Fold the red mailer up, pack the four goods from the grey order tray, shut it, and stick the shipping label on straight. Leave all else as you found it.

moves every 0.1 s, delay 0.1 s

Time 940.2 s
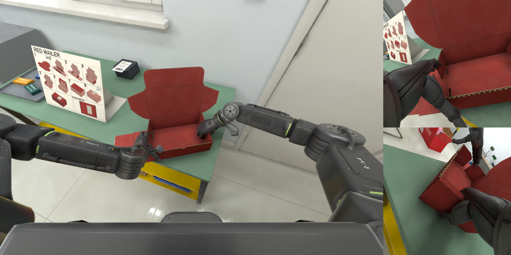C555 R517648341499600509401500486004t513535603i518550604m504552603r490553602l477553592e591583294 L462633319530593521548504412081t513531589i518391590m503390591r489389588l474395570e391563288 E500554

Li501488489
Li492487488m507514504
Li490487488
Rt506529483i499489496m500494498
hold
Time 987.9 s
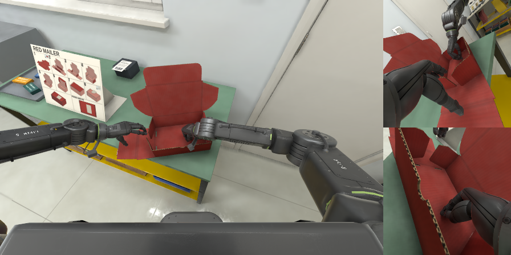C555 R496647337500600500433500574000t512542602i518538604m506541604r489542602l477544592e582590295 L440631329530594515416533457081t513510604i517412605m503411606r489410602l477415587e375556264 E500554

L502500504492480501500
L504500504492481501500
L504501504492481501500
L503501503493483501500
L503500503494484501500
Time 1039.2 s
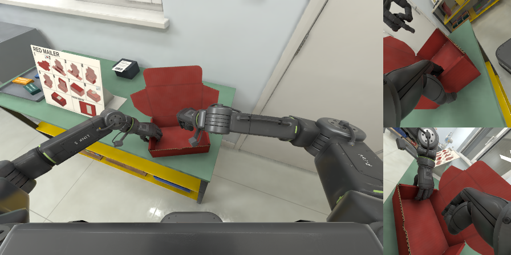C555 R492613331483597517431476569000t517537567i514540604m505537563r492534556l481532550e590580296 L456641333500600509401501486031t513482604i518439605m503439605r490438602l477437592e388587270 E500554

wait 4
R501500499
hold
hold
R501500499 L499499499t500496500i500504500m500504500r500504500l500505500
hold
Lr500504500l500505500
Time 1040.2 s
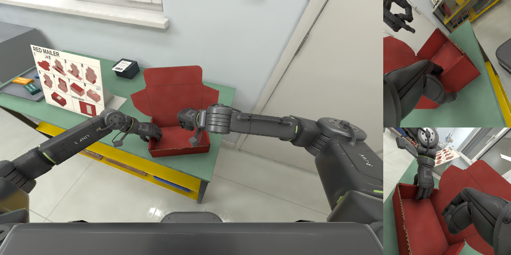C555 R492613331483597516431477569000t517537567i514540604m505537563r492534556l481532550e590580296 L455641333500600509401502486027t513481604i518441605m503441605r490440602l477439592e388587270 E500554

Lt500497500i500504500m500504500r500504500l500505500
L500500499t500497500i500504500r500504500l500505500
Lm500504500r500504500l500505500
Lt500497500i500504500m500504500r500504500l500505500
Lt500497500i500504500m500504500r500504500l500505500
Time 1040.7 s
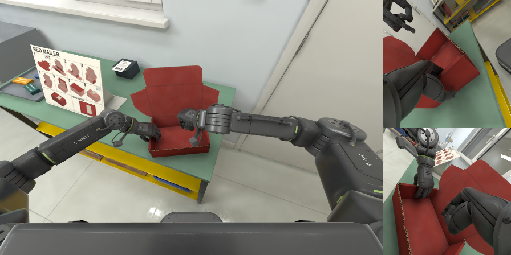C555 R492613331483597516431477569000t517537567i514540604m505537563r492534556l481532550e590580296 L455641333500600509401502486017t513476604i518446605m503446605r490446602l477447592e388587269 E500554

Lt500497500i500504500m500504500r500504500l500506500
Lt500497500i500504500m500504500r500504500l501500500
Lt499496500i500504500m500504500r500504500
Li500504500m500504500r500504500
Lt500501500i500505500m500502500r500502500l500499500
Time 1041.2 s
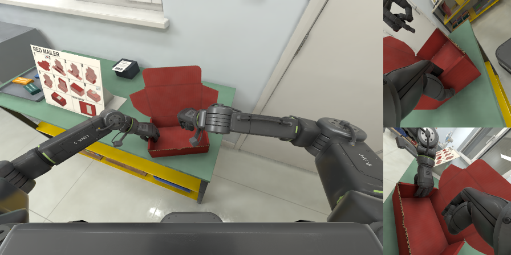C555 R492613331483597517431477569000t517537567i514540604m505537563r492534556l481532550e590580296 L455641333500600509401502486008t513473604i518452605m503452605r490452602l477449592e388587269 E500554

Lt500496499i500501500m501501500r499500500l500501500
Lt501485495i500505497m501502498r500501499
Lt503475490i499509495m501505497r500503499
Lt503474488i499512494m500506497l500502499
Lt503476489m500507497 B500505495
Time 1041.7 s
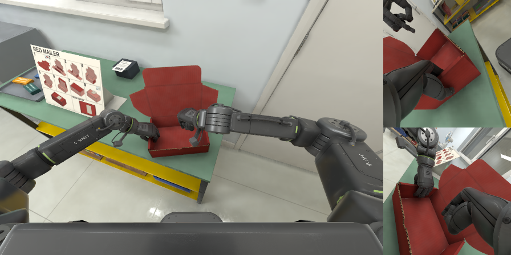C555 R492613331483597516431477569000t517537567i514540604m505537563r492534556l481532550e590580296 L455641333500600509401501486005t513470604i517453605m504452605r489452602l477450592e388587269 E500554

Lt503477490i499513495r501505498 B501515485
B501527473
Li500514494 B502538463
B503547454
B504554447
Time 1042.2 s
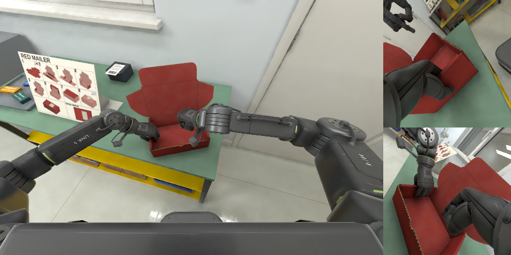C555 R492613331483597517432476569000t517537567i514540604m505537563r492534556l481532550e590580298 L455641333500600509401501486004t514470604i518453605m503453605r490454602l477452591e389587268 E500554

Lt501477489r500502499 B505559441
B505561439
B505561439
B504559441
B504554446
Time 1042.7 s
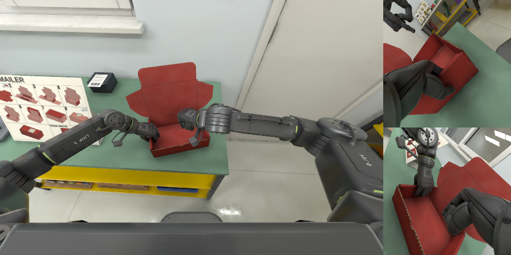C555 R492613331483597517431477569000t517537567i514540604m505537563r492534556l481532550e592580298 L455641333500600509401502486004t515470604i520453605m503453604r490454601l477452591e391587267 E500554

B503547453
Lt499478490i497515493 B503539462
B502529471
B501517483
hold
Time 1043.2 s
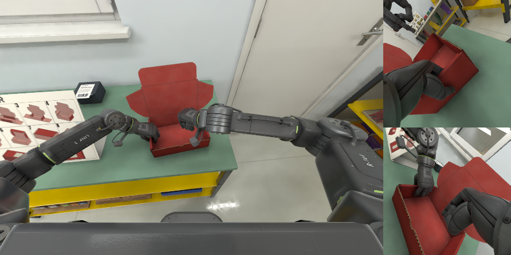C555 R493613331484597516431477569000t517537567i514540604m505537563r492534556l481532550e592580296 L456641333501600509401502486004t515470604i522453605m503454604r490454601l477452591e390587269 E500554

L502499499500500501500
hold
L500499499
hold
hold
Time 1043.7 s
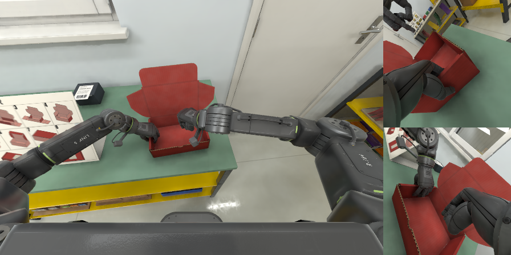C555 R492613331483597516431477569000t517537567i514540604m505537563r492534556l481532550e590580296 L455641333500600509401501486004t515470604i522454605m503454604r490454601l477452591e388587270 E500554

Li495515493
hold
hold
Lt500475489i492514493
hold
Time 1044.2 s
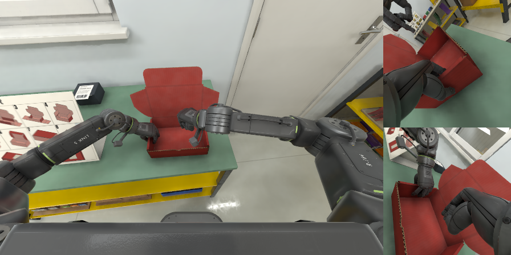C555 R492613331483597517431477569000t517537567i514540604m505537563r492534556l481532550e590580296 L455641333500600509401501486004t514472604i524456604m503454604r490453602l477451591e388587269 E500554

hold
Lt500483494i493512494m500503499r500502499
Lt500496499i498502499m500501500r500501500
Lt500501500i500499500m500499500r500499500l500499500
Lt500501500i501498500m500498500r500498500l500498500
Lt500501500i501498500m500497500r500497500l500497500
Lt500501500i501497500m500497500r500497500l500497500
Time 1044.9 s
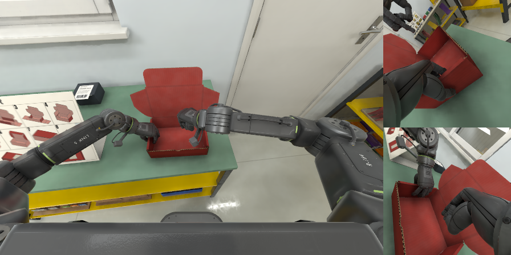C555 R492613331483597517431477569000t517537567i514540604m505537563r492534556l481532550e590580296 L455641333500600509401501486008t514474605i524455604m503453605r490452602l477451591e388587270 E500554

Lt500505499i500491500m500493500r500493500l500493500
Lt499512499i498485500m500487500r500488500l500490501
Lt499513500i495483501m500486501l500489501
Lt499508500i496488501m500489501r500489500l500490500
Ll500493500
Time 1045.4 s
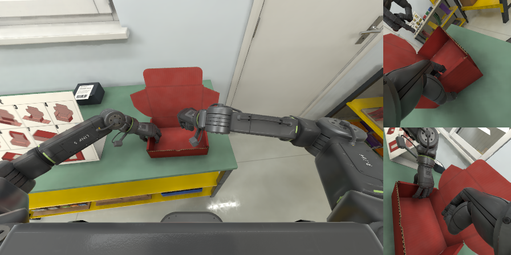C555 R492613331483597516431477569000t517537567i514540604m505537563r492534556l481532550e590580296 L455641333500600509401501486031t513484604i523441605m503440605r490440602l477440592e388587270 E500554

Li497498500
hold
hold
hold
hold
R505499499500501500500 L501491499
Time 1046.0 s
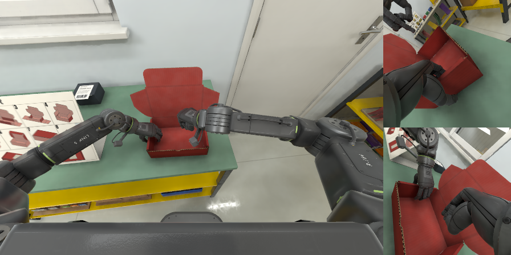C555 R492613331483597516431477569000t517537567i514540604m505537563r492534556l481532550e590580296 L455641333500600509401501486040t513487604i518435605m503435606r490434602l477433592e388587270 E500554

R509499499 L501481499
R515499499500503501500 L501468499
R520499499500503502500 L502460499
R522498499500504502500 L502460501500498496500
R523498499500504502500 L501468502500496492500
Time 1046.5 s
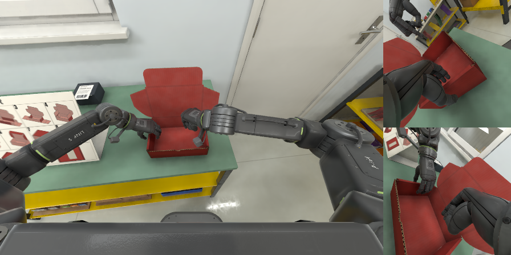C555 R496613331483597517433476571000t517537567i514540604m505537563r492534556l481532550e594580294 L455632333500600509401501486040t513487604i518435605m503435606r490434602l477433592e387584270 E500554

R523498499500504501500 L501479502499494487500
R524498499500504501500 L502486503499492483500
R524498500500504501500 L502491503499491481500
R524498501500505502500 L502493503499491480500
R524498501500505502500 L502493502499491480500
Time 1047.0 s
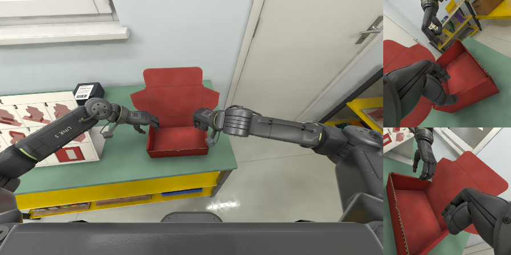C555 R506612331482597518438475575000t517537567i514540604m505537563r492534556l481532550e602579288 L457623334517598509404519477040t513487604i518435605m503435606r490434602l477433592e384582267 E500554

R525498500500504501500 L502493502499490480500
R525498499499504501500 L502494502499490480500
R524498499499504501500 L502494502499490481500
R524498499500505502500 L501495501499488483500
R524498499500504501500e516489484 L499496500498486485500
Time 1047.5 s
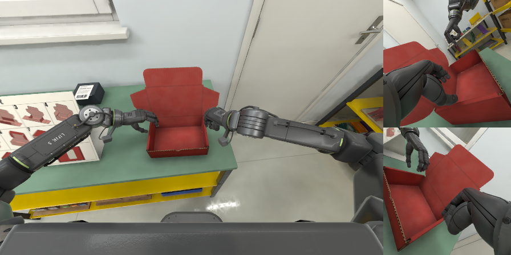C555 R516611332481596518444474579000t517537567i514540604m505537563r492534556l481532550e609576281 L458620335544589511418545464040t513487604i518435605m503435606r490434602l477433592e383586260 E500554

R524497499500504501500 L498497497498483488500
R524497499500504501500 L497498496497482490500
R524498499500505502500 L497499495497481491500
R524499499499505503500 L497499495496480492500
R523500500499505504500 L497499495496480492500
